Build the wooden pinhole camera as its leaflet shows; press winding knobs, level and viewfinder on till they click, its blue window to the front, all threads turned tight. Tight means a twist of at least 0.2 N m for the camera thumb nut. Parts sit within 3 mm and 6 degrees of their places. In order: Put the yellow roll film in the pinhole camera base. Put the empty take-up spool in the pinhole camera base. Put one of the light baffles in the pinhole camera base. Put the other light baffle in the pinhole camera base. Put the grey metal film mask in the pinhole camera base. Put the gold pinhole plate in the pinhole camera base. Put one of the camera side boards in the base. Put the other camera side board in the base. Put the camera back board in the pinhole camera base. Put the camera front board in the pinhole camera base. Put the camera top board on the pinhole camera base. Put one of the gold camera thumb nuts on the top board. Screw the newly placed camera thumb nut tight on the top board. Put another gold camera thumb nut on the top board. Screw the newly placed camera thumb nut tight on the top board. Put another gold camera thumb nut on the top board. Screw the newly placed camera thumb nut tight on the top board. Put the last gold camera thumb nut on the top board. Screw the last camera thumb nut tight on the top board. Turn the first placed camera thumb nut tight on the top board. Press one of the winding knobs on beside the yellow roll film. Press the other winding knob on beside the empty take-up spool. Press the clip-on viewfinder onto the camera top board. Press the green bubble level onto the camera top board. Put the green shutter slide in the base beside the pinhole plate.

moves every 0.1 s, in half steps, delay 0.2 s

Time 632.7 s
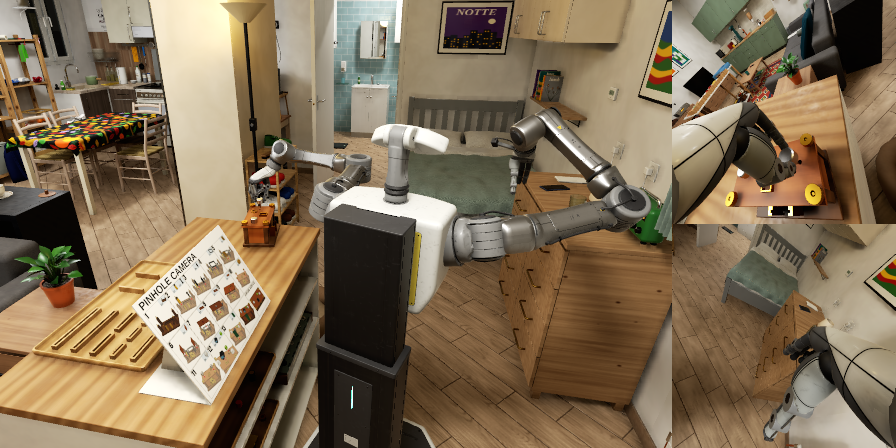C524 R651617587500600500549500587104t509490633i525612635m507613635r489613631e688604504 L418661666500600500594500534010t516466634i517429635m507452568r489454560e520619638

L494502499
L494506499
L496508498e498502501
L499510498
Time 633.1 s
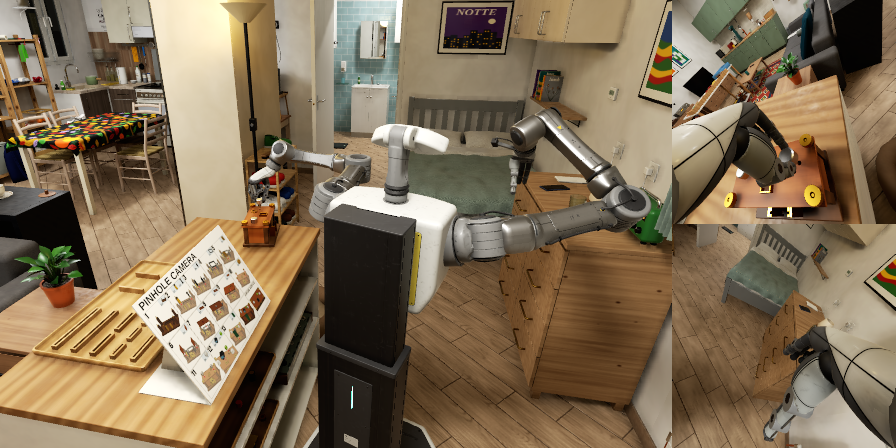C524 R651617587500600500549500587104t509490633i525612635m507613635r489613631e688604504 L417662666500600499594500534010t516466634i517429635m507452568r489454560e519619638

L500510497
L500510497
L499510498
L499508498
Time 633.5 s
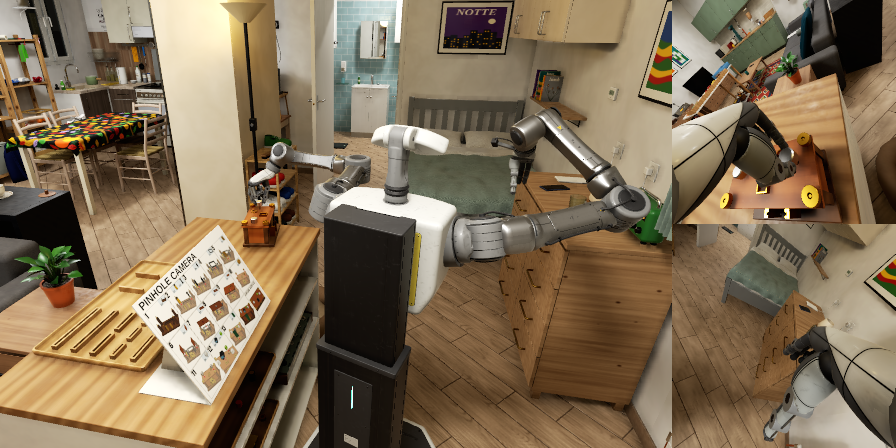C524 R651617587500600500549500587104t509490633i525612635m507613635r489613631e688604504 L417664666500600500594500534010t516466634i517429635m507452568r489454560e519619638

L499508498
L500508497
L500510497
L500510497
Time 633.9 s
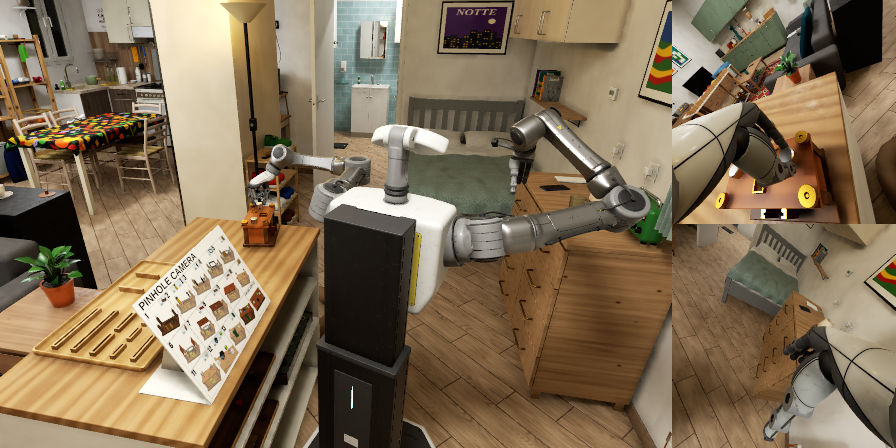C524 R651617587500600500549500587104t509490633i525612635m507613635r489613631e688604504 L417666666500600499594500534010t516466634i517429635m507452568r489454560e519621638

L499510498
L498508497
hold
hold
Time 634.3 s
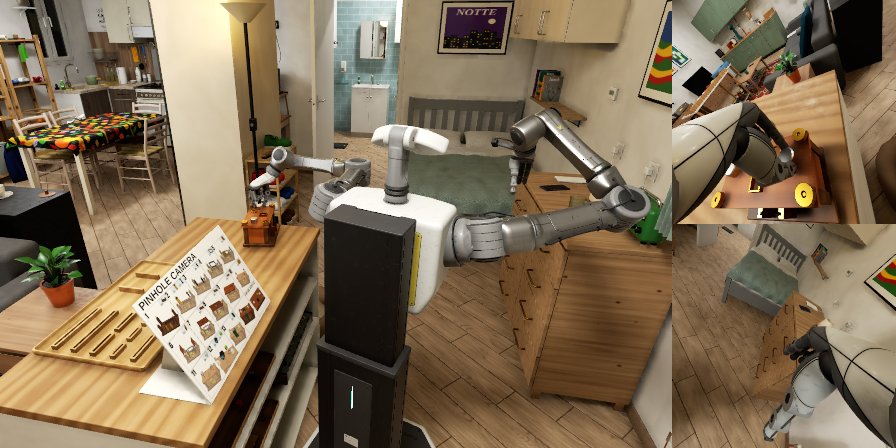C524 R651617587500600500549500587104t509490633i525612635m507613635r489613631e688604504 L417668666500600500594500534010t516467634i517429635m507452568r489454560e519622638

L499504498
hold
Lt507469488i505531487
L499506498t507468487i505532486
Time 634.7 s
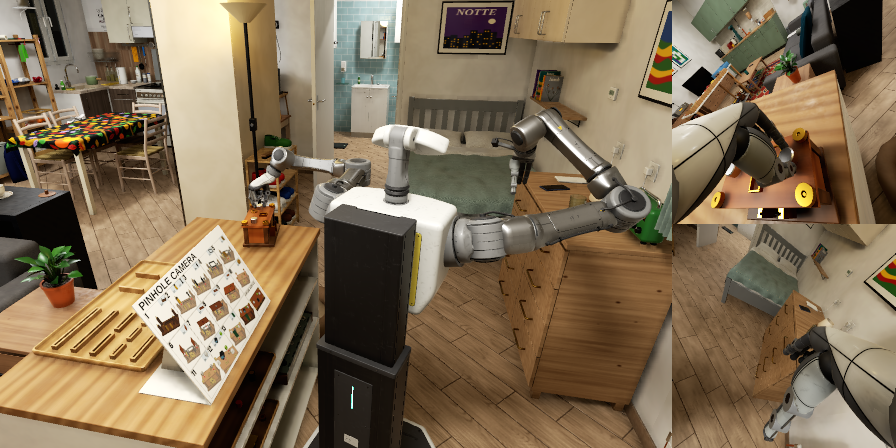C524 R651617587500600500549500587104t509490633i525612635m507613635r489613631e688604504 L417668666500600500594500534010t516466634i517429635m507452568r489454560e519623638

L498510497t507468487
L498514497t507468487
L498518497
L499520498
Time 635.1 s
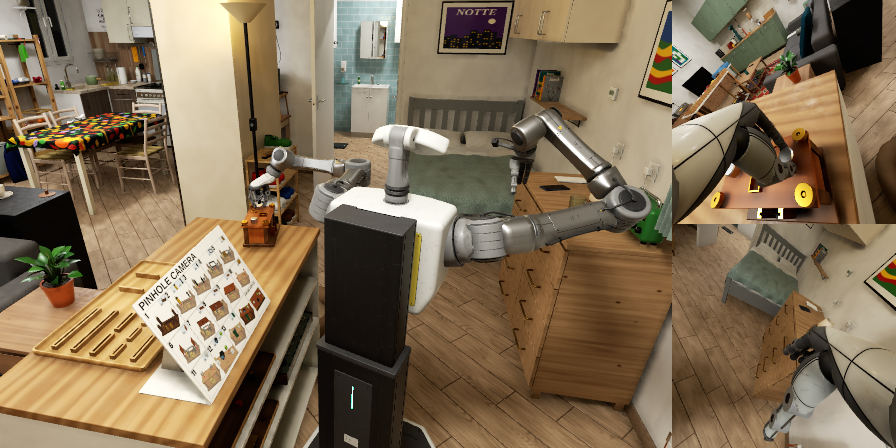C524 R651617587500600500549500587104t509490633i525612635m507613635r489613631e688604504 L417669666500600500594500534010t516467634i516430635m507452568r489454560e519623638

L499520498
L498520497t504468486i506531487
Lt504468486
Lt504467486
L498516497t504467487
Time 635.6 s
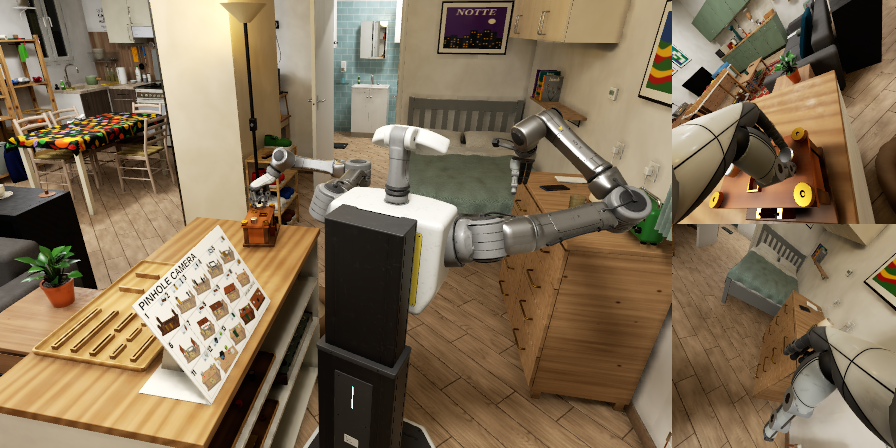C524 R651617587500600500549500587104t509490633i525612635m507613635r489613631e688604504 L417669666499600500594501534010t516467634i516430635m507452568r489454560e519624638

L498510497t504467487
L498506497t504467487
L498502497t504467487e502496499
L499500496t504467487e500496500
L499500496t504467486e500500500
Lt504467486e500502500
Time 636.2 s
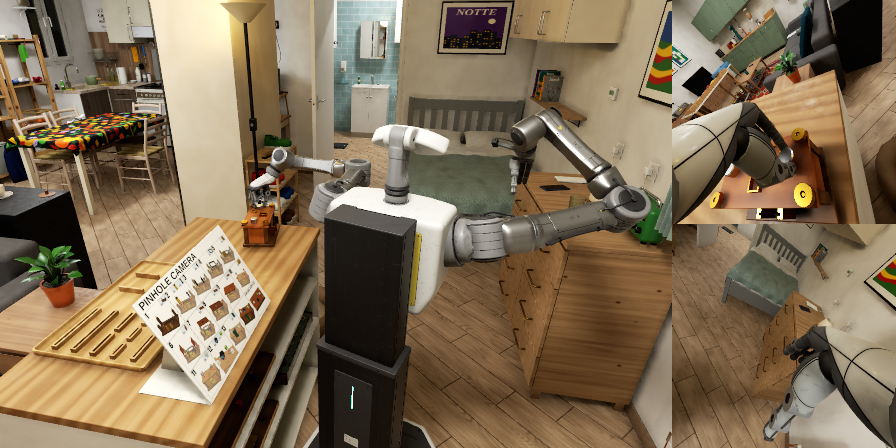C524 R651617587500600500549500587104t509490633i525612635m507613635r489613631e688604504 L417669666500600500594500534010t516467634i516430635m507452568r489454560e519623638

Lt504467486
Lt504467486
Lt502483495i503516495
Lt500500501i500501500
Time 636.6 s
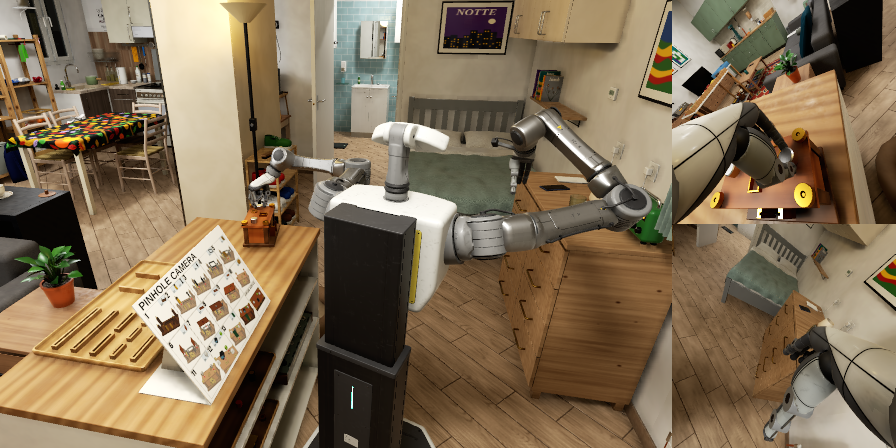C524 R651617587500600500549500587104t509490633i525612635m507613635r489613631e688603504 L417669666500600500594500534010t516467634i516430635m507452568r489454560e519622638

Lt500501500i500499500
hold
Lt500500499i500499500
hold
Lt499504500i500495500m500500501r500500501
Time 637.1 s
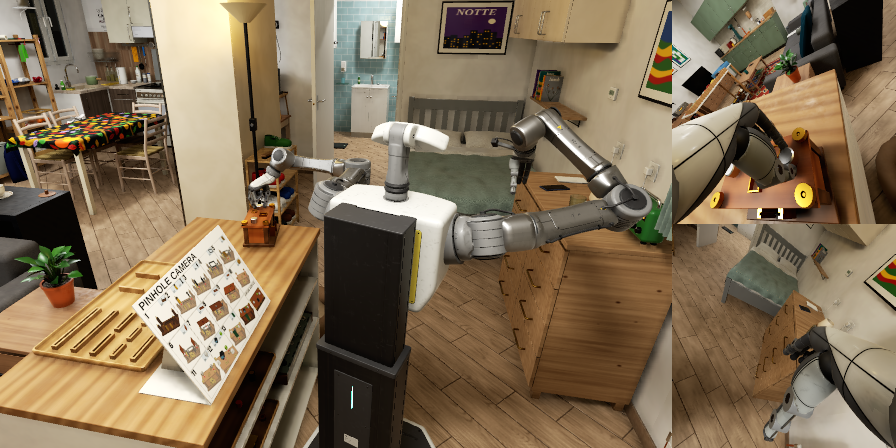C524 R651617587500600500549500587104t509490633i525612635m507613635r489613631e688603504 L417669666500600500594500534014t515470634i516428635m507452568r489454560e519622638

Lt499506500i500495500m500501506r500502505
Lr500501506
Lt500502500i500499500m500500507r500501506
Li500501500m500500506r500501506
Lm500500505
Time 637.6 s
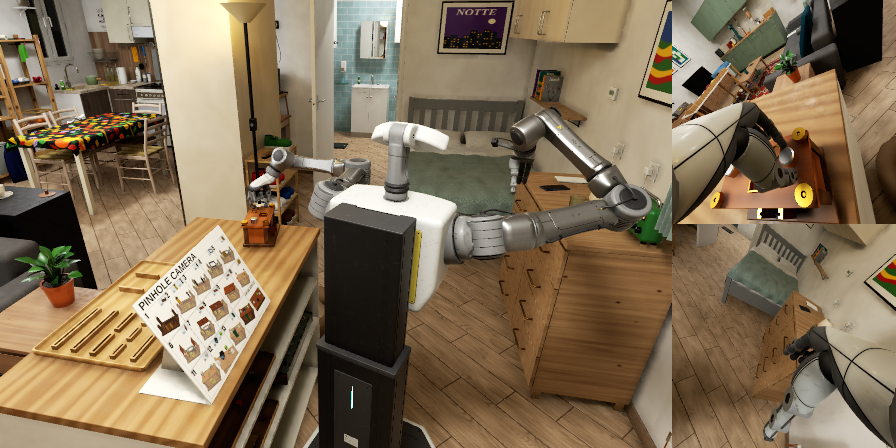C524 R651617587500600500549500587104t509490633i525612635m507613635r489613631e688603504 L417669666500600500594500534022t514475634i516423635m507453574r489455565e519622638

L498482497500502500500r500501503
L496456491500504500500
L490446475500514500500m500500501
L480462453500526500500
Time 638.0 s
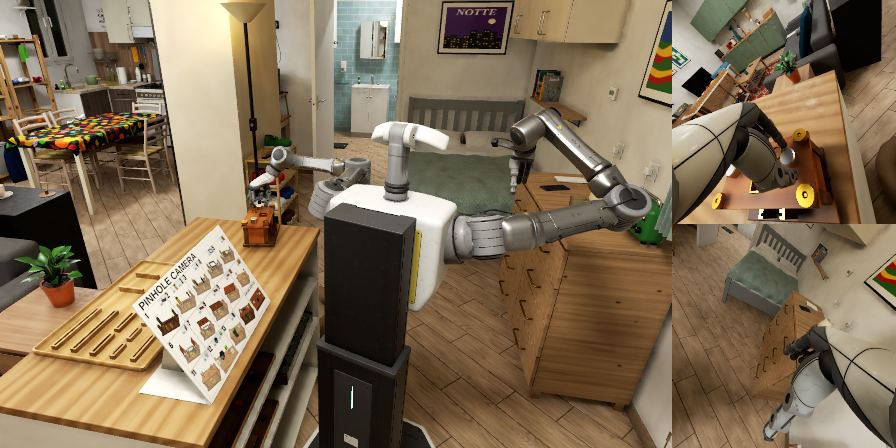C524 R651617587500600500549500587104t509490633i525612635m507613635r489613631e688603504 L416667666500600499594500533021t514475634i516423635m507453579r489457571e519622638

L473482436500536500500e508448497
L469494431500540500500
L471498430501540502500
L470498433501540502500
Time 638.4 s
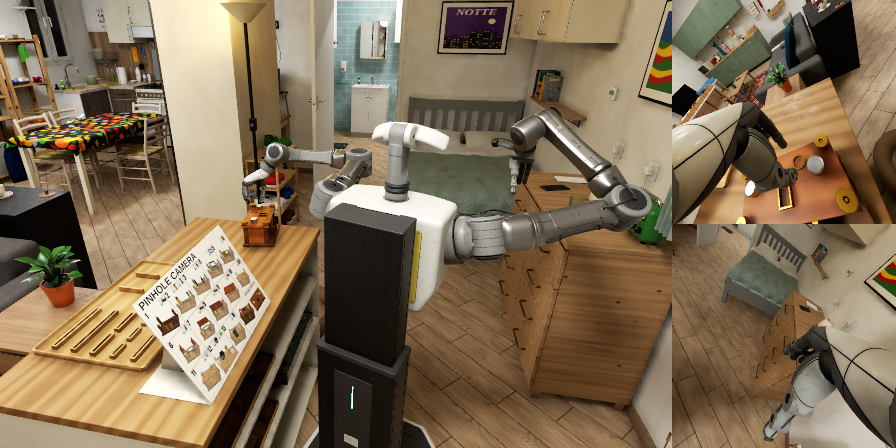C524 R651617587500600500549500587104t509490633i525612635m507613635r489613631e688603504 L412660656500600499599500514021t514475634i516423635m507453580r489457571e520613638

L470498433500540500500
L469498431500540500500e444396490
L470498429498540501500e431396485
L471498430498540501500
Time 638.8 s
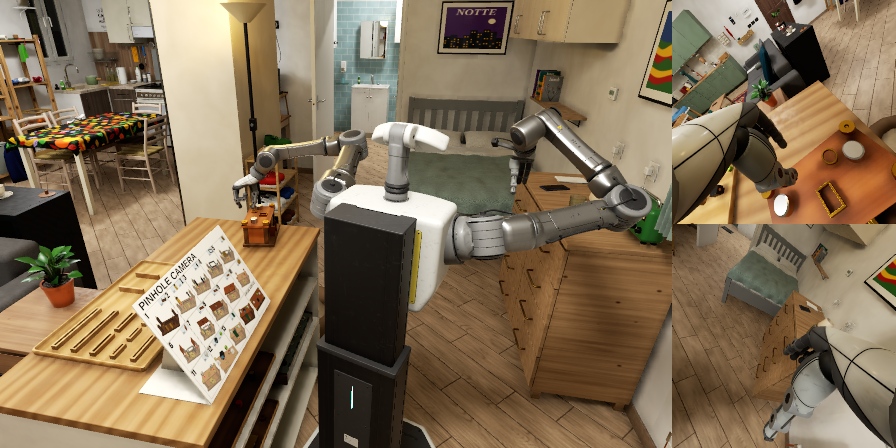C524 R651617587500600500549500587104t509490633i525612635m507613635r489613631e688603504 L406660643500600500599500486021t514475634i516423635m507453580r489457571e515596637

L469498431500540500500
L469500431500540500500
L469498431500540500500
L469498431500542500500
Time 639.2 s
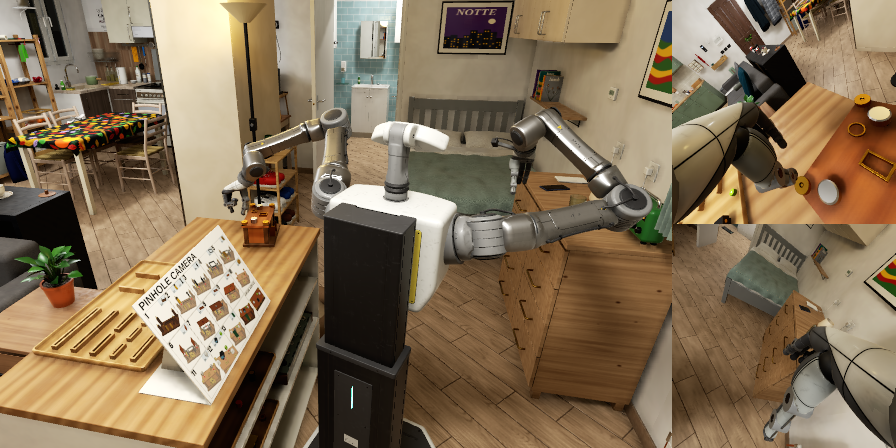C524 R651617587500600500549500587104t509490633i525612635m507613635r489613631e688603504 L400660629500600500591500459021t514475634i516423635m507453580r489457571e498577634

L469498431500542500500
L471498430499540498500
L471498430500540497500
L471500430502540499500
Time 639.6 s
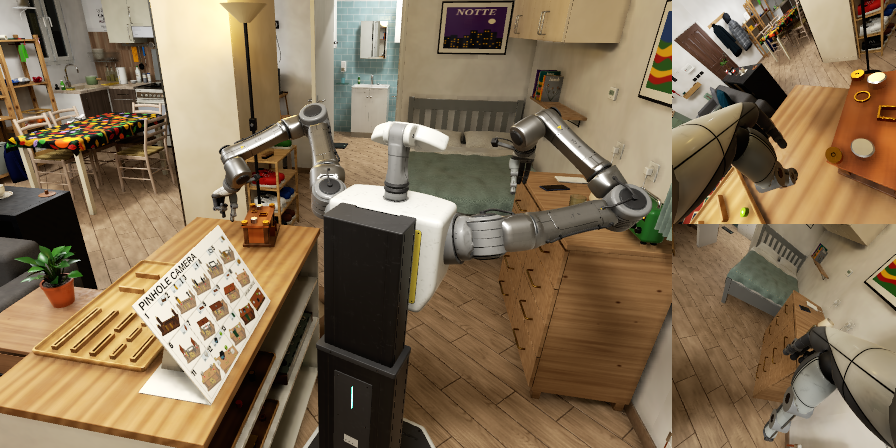C524 R651617587500600500549500587104t509490633i525612635m507613635r489613631e688603504 L394660616499600500576501435021t514475634i516423635m507453580r489457571e479572631

L471500430502540499500e401496459
L469500431500540500500
L469498431499540498500
L472498432500540497500
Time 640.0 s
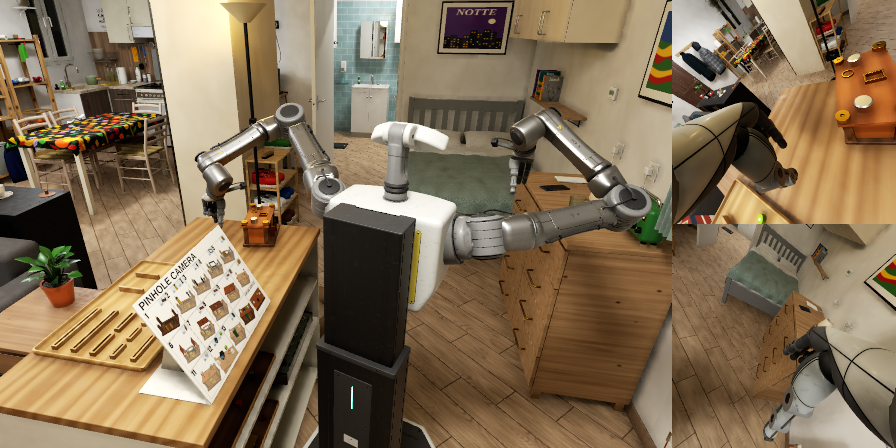C524 R651617587500600500549500587104t509490633i525612635m507613635r489613631e688603504 L388660602499600500554500416021t514475634i516423635m507453580r489457571e459571625

L472500432502540499500
L471500430500540500500
L471498430500540500500
L472498432500540500500
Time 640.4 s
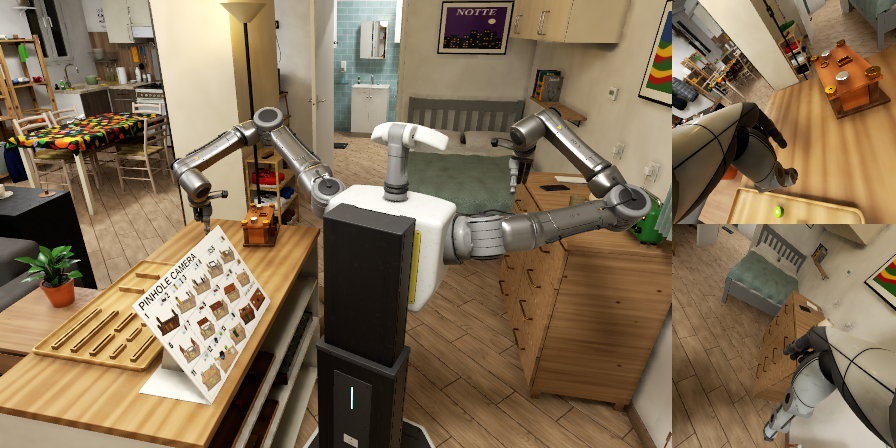C524 R651617587500600500549500587104t509490633i525612635m507613635r489613631e688603504 L382661589500600500528500404021t514475634i516423635m507453580r489457571e441573615

L472500432500540500500
L470502433500540500500
L470512433502538499500
L473530436500536500500
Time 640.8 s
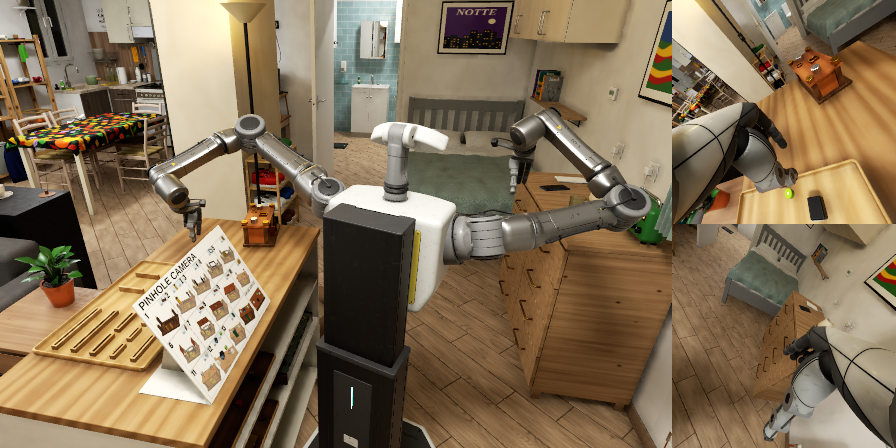C524 R651617587500600500549500587104t509490633i525612635m507613635r489613631e688603504 L376661575500600500499500400021t514475634i516423635m507453580r489457571e426578605

L479550449500528500500
L488564469500518500500
L495570486
L499568496
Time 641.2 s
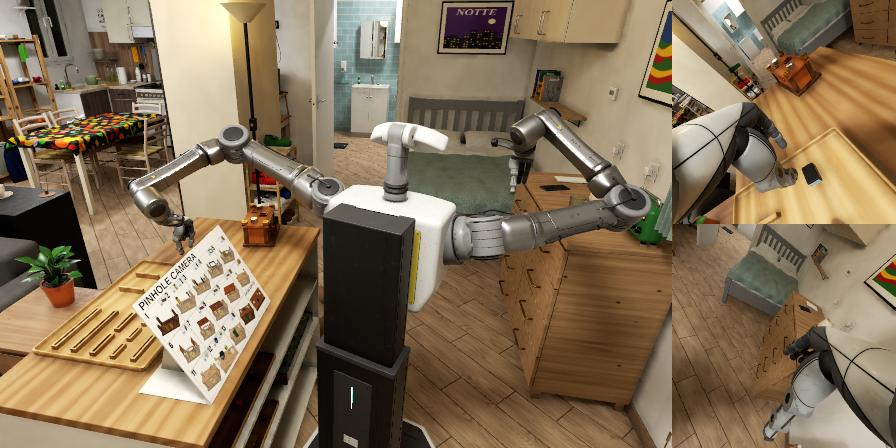C524 R650617587500600500549500587104t509490633i525612635m507613635r489613631e688603504 L370668564500600500476501403021t514475634i516423635m507453580r489457571e415584593

L502550499
L503524498
hold
hold
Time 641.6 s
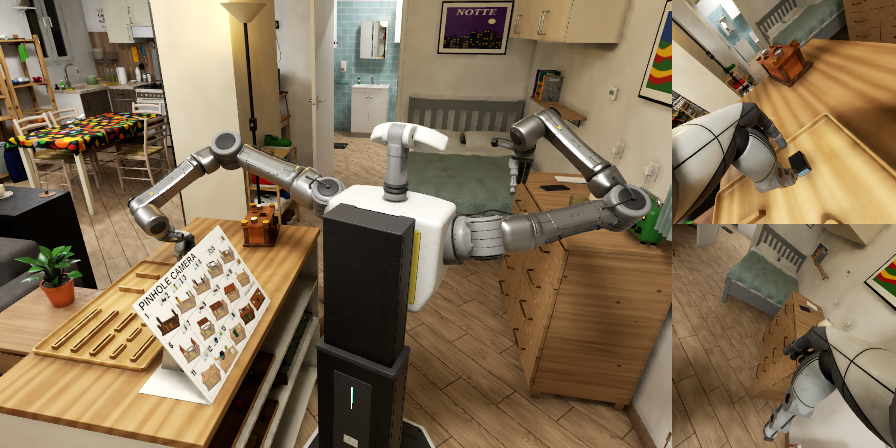C524 R650617587500600500549500587104t509490633i525612635m507613635r489613631e688604504 L370681564501600500475501403021t514475634i516423635m507453580r489457571e411588588

hold
L500514497t500503500i500497500
L502532496498498501500
L502540496
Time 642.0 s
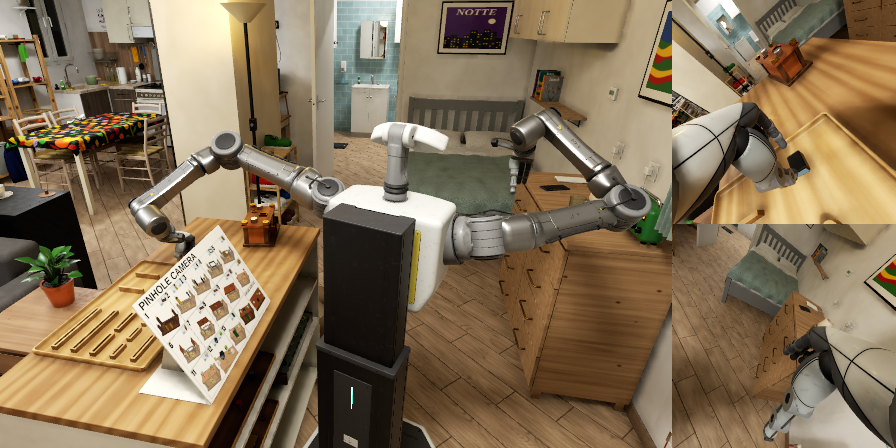C524 R651617587500600500549500587104t509490633i525612635m507613635r489613631e688604504 L370681563500600500475500403021t514475634i516423635m507453580r489457571e411588588

L502534496
L500520497
hold
hold
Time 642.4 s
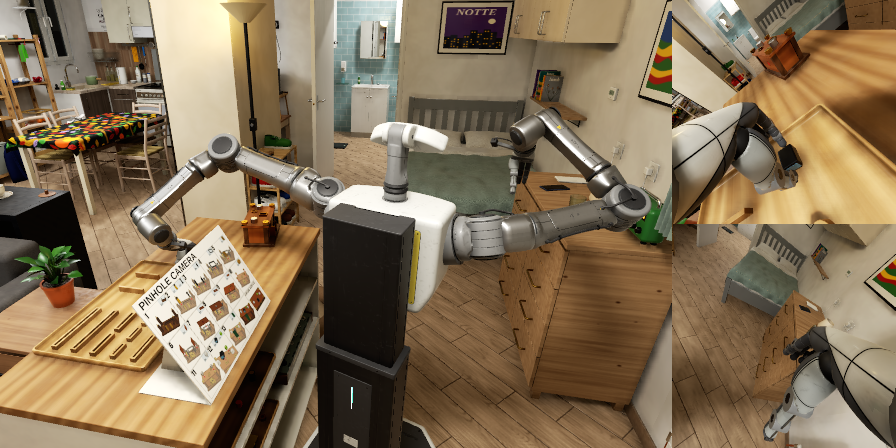C524 R650617587500600500549500587104t509490633i525612635m507613635r489613631e688603504 L370689563500600499476499403025t514478634i516421635m507453580r489457571e409590585

hold
Lt501496500i500503500
Lt501495500i500504500
Lt501495500i500504500
Lt501496500i500504500
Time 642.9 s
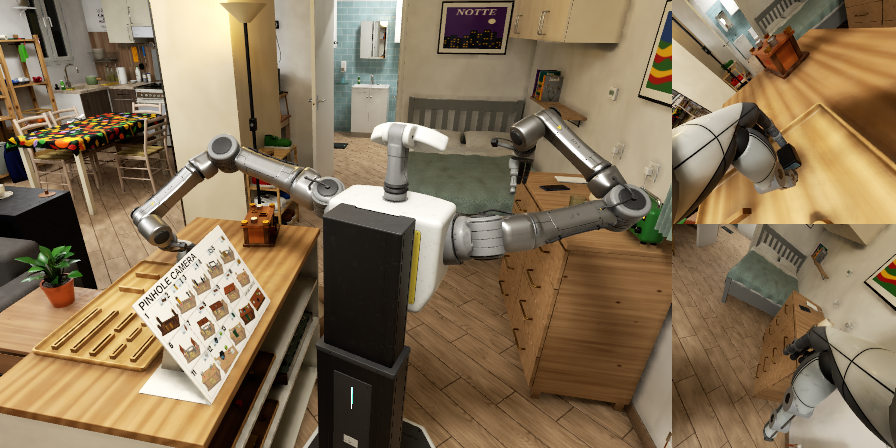C524 R651617587500600500549500587104t509490633i525612635m507613635r489613631e688604504 L370689563500600499476499403022t514476634i516422635m507453580r489457571e409590585

Li500504500
Lt500499500i500502500
Lt500493498i501507498m500500498r500500499
Lt501487497i502513497m500500496r500500497
L500488497t501485496i502514496
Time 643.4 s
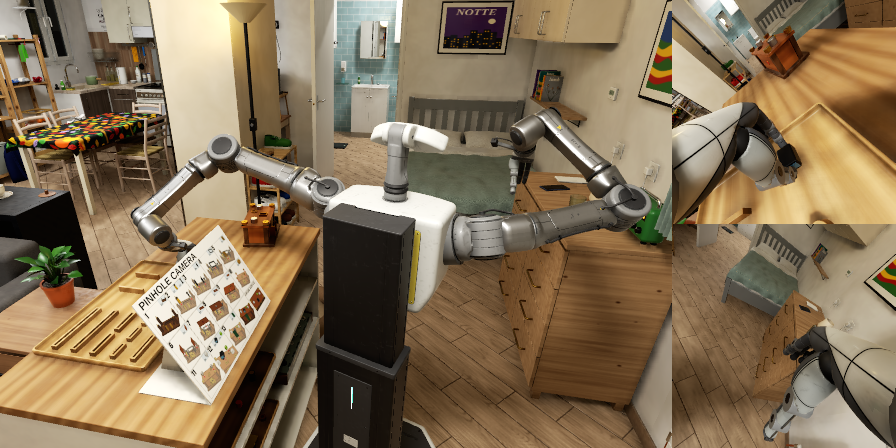C524 R651617587500600500549500587104t509490633i525612635m507613635r489613631e688603504 L370689563500600499476499403018t515473634i516425636m507453580r489457571e409590585

L500468497t501485496i502515496m500500497r500500497
L500442497t501485496m500500497r500500497
L500422497t501485497m500500497r500500497
L502410499t501486497m500500497r500500497
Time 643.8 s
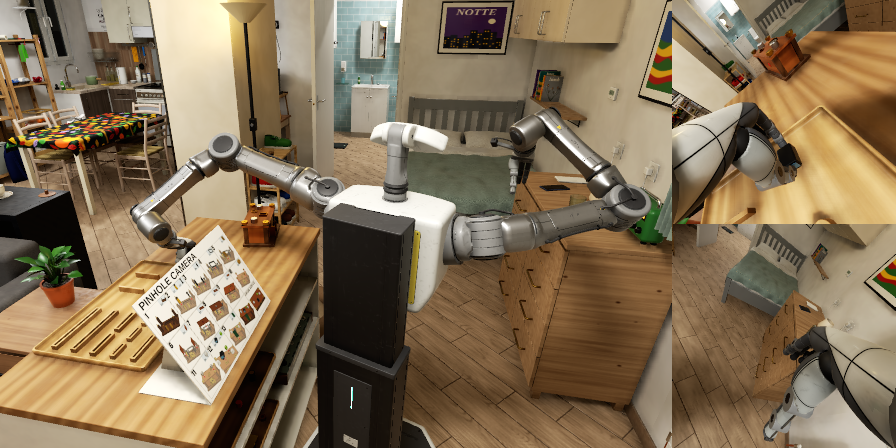C524 R650617587500600500549500587104t509490633i525612635m507613635r489613631e688603504 L370685563500600499476499403016t515471634i517427635m507453575r489457567e409589586

L500404497t501485497m500500497r500499497
L500408497502500499500t501485496m500500497r500499497
L502422496t501485496m500500497
L502446496t501485496m500499497r500499498
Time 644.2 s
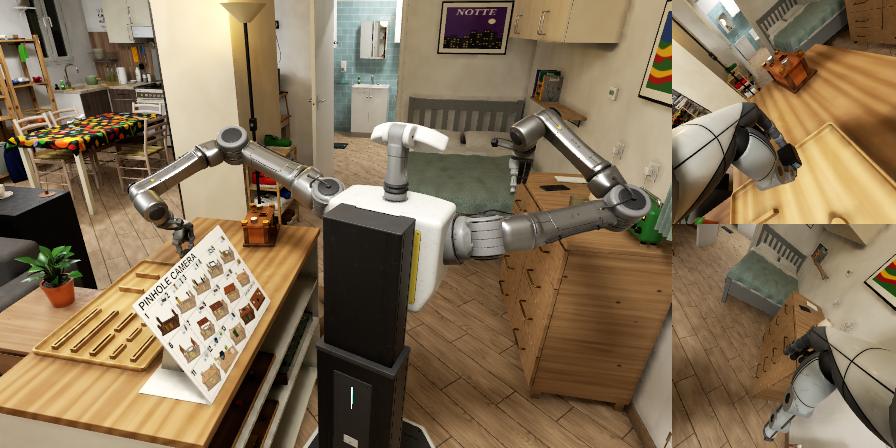C524 R651617587500600500549500587104t509490633i525612635m507613635r489613631e688603504 L370667563499600499476499403016t515471634i517427635m507453571r489456563e414585592

L499474496t501485496
Lt501485496r500499499
L500498497t501485496r500498499
Lt501485496
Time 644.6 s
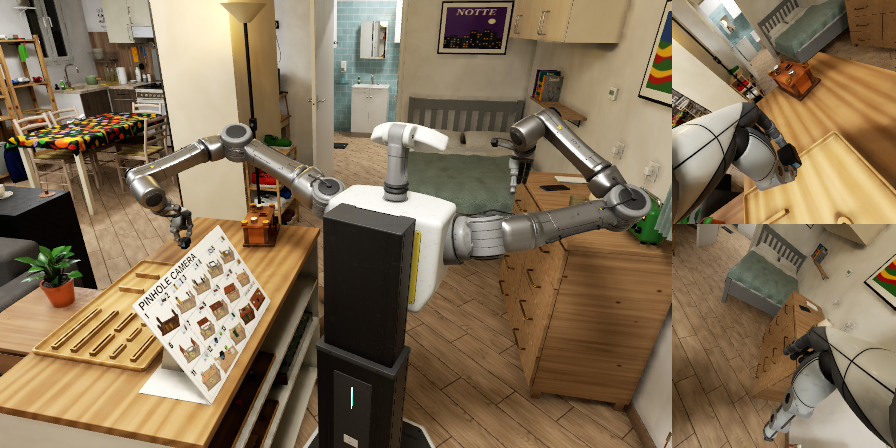C524 R651617587500600500549500587104t509490633i525612635m507613635r489613631e688603504 L370658563500600499476499403016t515471634i517426635m507452568r489455561e416583594

L507498507500494500500t501485496
L517498525500484500500t501485496
L529498541500474500500t501485496
L535498554500466500500t501485496
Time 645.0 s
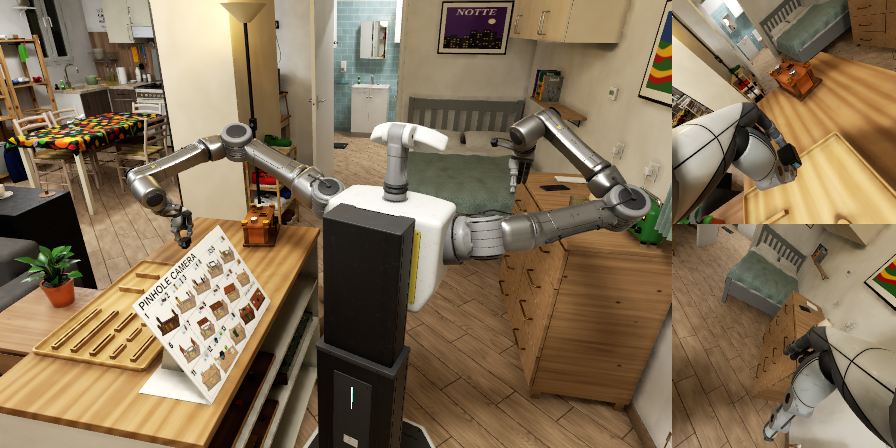C524 R650617587500600500549500587104t509490633i525612635m507613635r489613631e688603504 L371658564500600500479500402016t515471634i517426635m507452568r489453560e416583595

L538496559500462500500t501485496
L540496560500462500500t501485496
L540498560502462499500t501485496
L540498560502462499500t501485496
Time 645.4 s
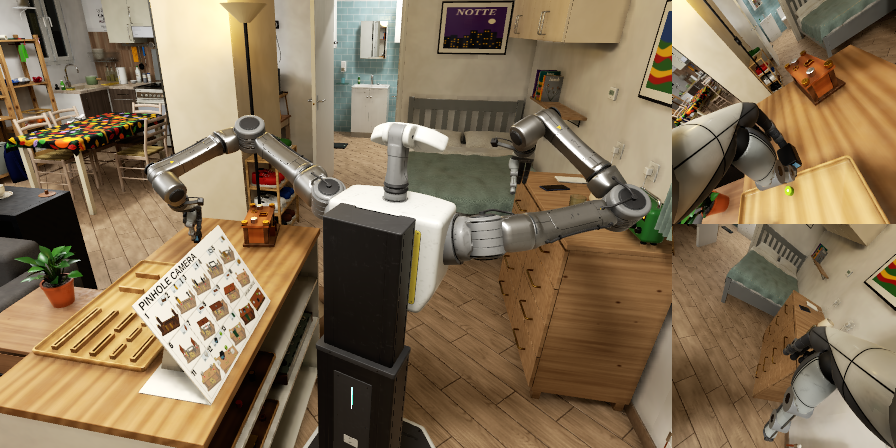C524 R651617587500600500549500587104t509490633i525612635m507613635r489613631e688603504 L378658576500600499503499400016t515471634i517426635m507452568r489453560e426578604

L540498560500460500500t501485496
L540496560500462500500
L540496560500462500500
L540496560500462500500
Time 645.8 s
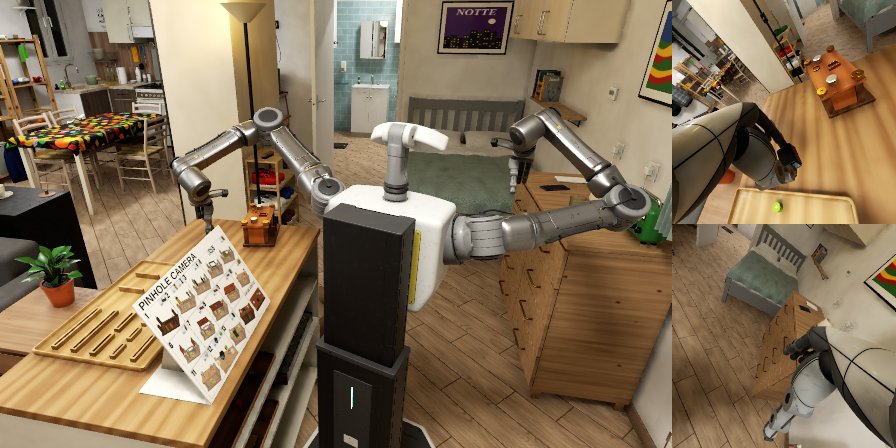C524 R650617587500600500549500587104t509490633i525612635m507613635r489613631e688603504 L386658589500600499530499405016t515471634i517426635m507452568r489453560e440574615

L540498560500462500500
L540498560500462500500
L538498561500462500500
L540496560500462500500
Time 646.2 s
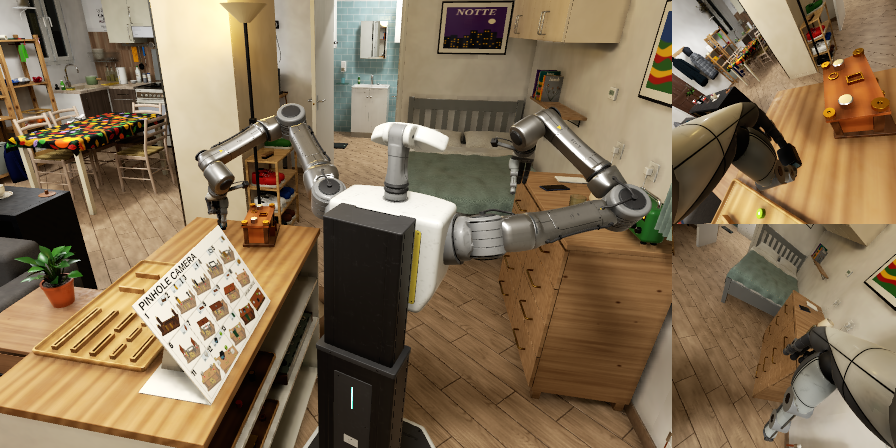C524 R651617587500600500549500587104t509490633i525612635m507613635r489613631e688603504 L394658602501600500555499416016t515471634i517426635m507452568r489453560e459572625

L540496560501462502500
L540498560501462502500
L538498561500462500500
L538498561500462500500
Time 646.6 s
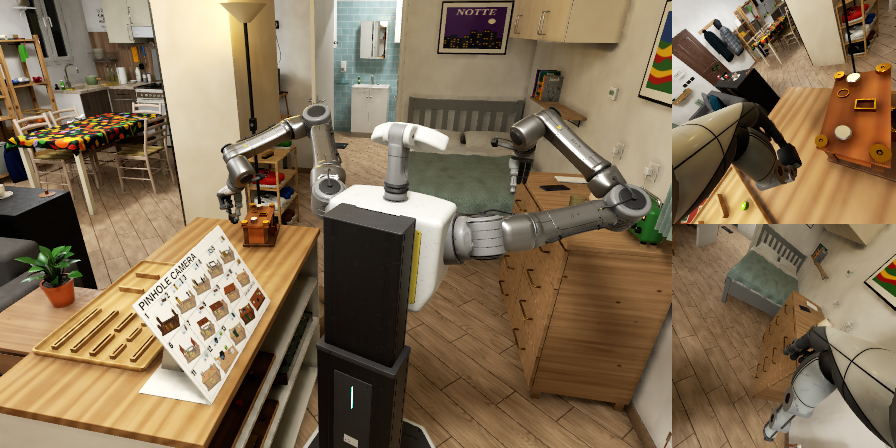C524 R651617587500600500549500587104t509490633i525612635m507613635r489613631e688603504 L402658615500600500575500434016t515471634i517426635m507452568r489453560e482573632

L538498561498460501500
L538498561498460501500
L537496564500462500500
L538498561500462500500
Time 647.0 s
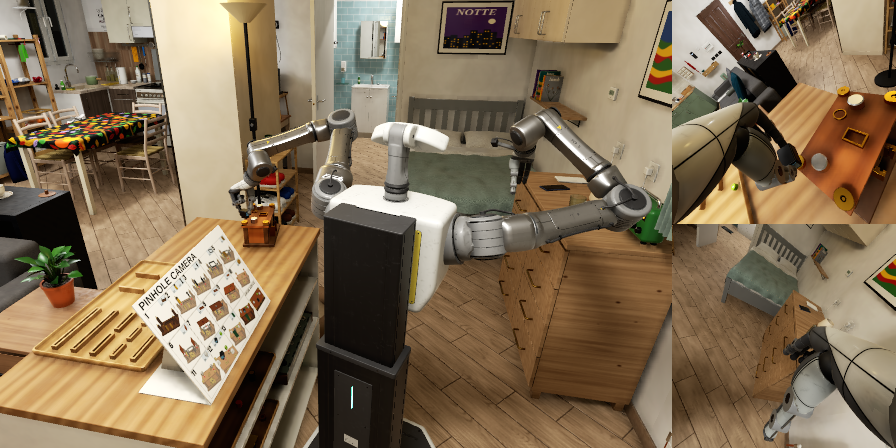C524 R651617587500600500549500587104t509490633i525612635m507613635r489613631e688603504 L410658627501600500591499458016t515471634i517426635m507452568r489453560e505577633

L538500561500462500500
L538500561500460500500
L533502555500464500500
L524508542500472500500e536572499
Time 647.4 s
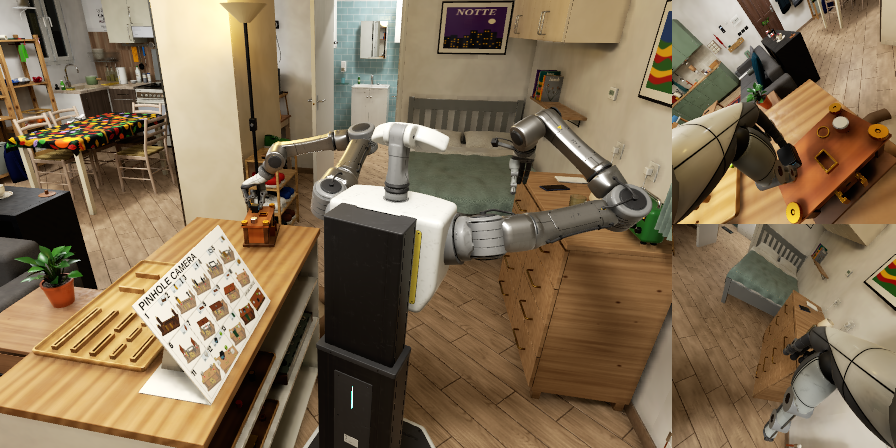C524 R651617587500600500549500587104t509490633i525612635m507613635r489613631e688603504 L418657640501600500599499483016t515471634i517426635m507452568r489453560e523589633

L516514526500482500500e519546499
L504518509
L500516500
hold
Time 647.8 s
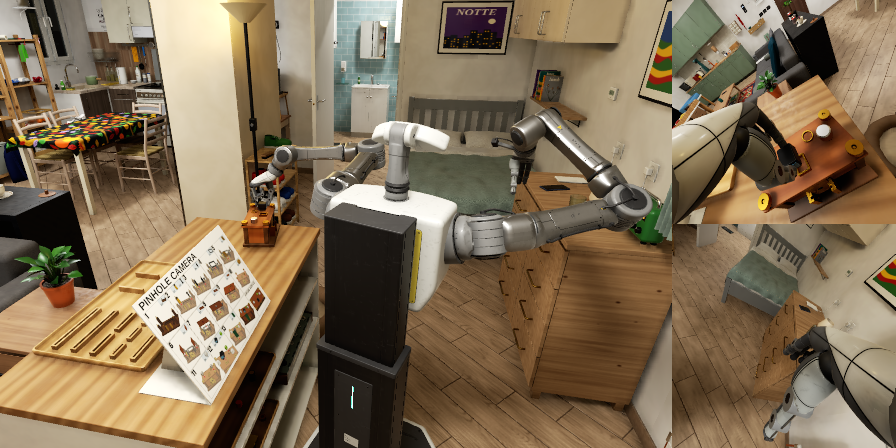C524 R651617587500600500549500587104t509490633i525612635m507613635r489613631e688603504 L423660648500600500600500501016t515471634i517426635m507452568r489453560e531603633

hold
hold
L499500498
L497506500
L497510500500500497500
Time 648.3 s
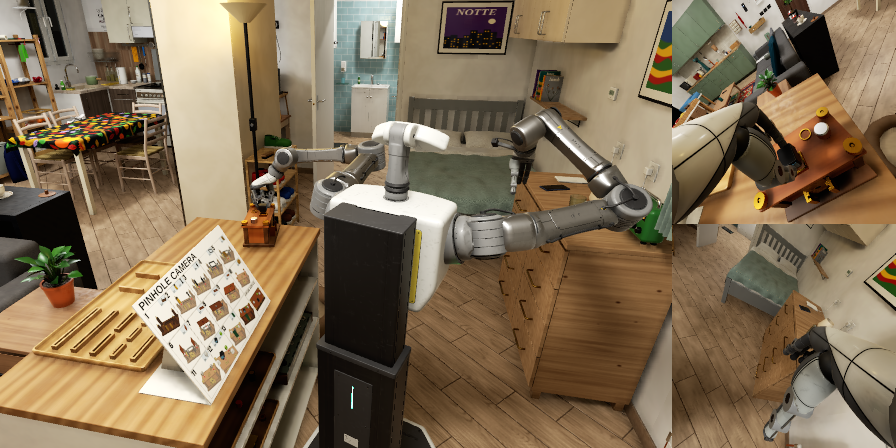C524 R651617587500600500549500587104t509490633i525612635m507613635r489613631e688603504 L423661649500600500600500501016t515471634i517426635m507452568r489453560e532604633

L497510500
L499510498
L499512498
L499512498i501514497
